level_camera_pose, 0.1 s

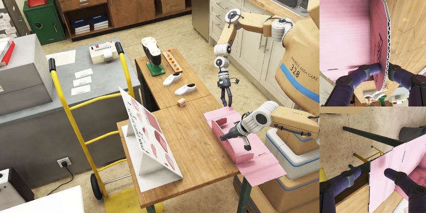R 273 1015 1104, 4 70 -72, 22 -71 -67, 38, tips 0 -28 146, 0 27 147. L 217 936 800, -26 86 45, -93 -10 -35, 0, tips 0 21 144, 0 8 140. Base. Camera 1026, -7 67 74, 99 10 0
R568754526504570428522429433038t500500500i500500500 L554734450474586545407490465000t500500500i500500500 B500500500

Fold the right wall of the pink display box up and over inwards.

R569754525504570428521429433038 L555736450475586545407491465000t500477490i500523483
